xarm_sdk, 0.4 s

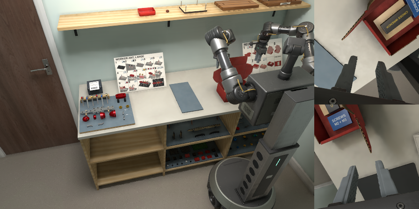R 574 -247 1060, -8 8 -99, 97 -20 -10, 30. L 541 106 1072, -5 -5 -100, -81 -59 7, 32. Base. Camera -801 983 2037, 72 -20 -66, -27 -96 0
right.set_servo_cartesian([573.9, -247.1, 1059.5, -174.3, -3.4, 77.8])
right.set_gripper_position(232)
left.set_servo_cartesian([540.7, 105.6, 1071.7, 175.8, -0.6, -53.8])
left.set_gripper_position(248)
base.move(0.0, 0.0, 0.0)

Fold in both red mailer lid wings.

right.set_servo_cartesian([581.5, -234.5, 1056.3, -174.0, -3.7, 83.7])
left.set_servo_cartesian([569.6, 111.3, 1070.9, 175.1, -1.8, -71.1])
